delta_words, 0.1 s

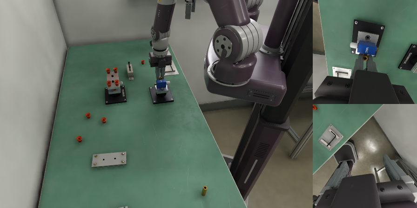R 182 488 1252, 0 100 0, 34 0 94, 94. L 14 642 879, 0 100 0, -98 0 -19, 12. Base. Camera 1554, 0 68 73, 100 1 0

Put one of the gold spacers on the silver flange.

R right 0 L left 1 down 1 near 1 tipaway 0 close 12 B500500500
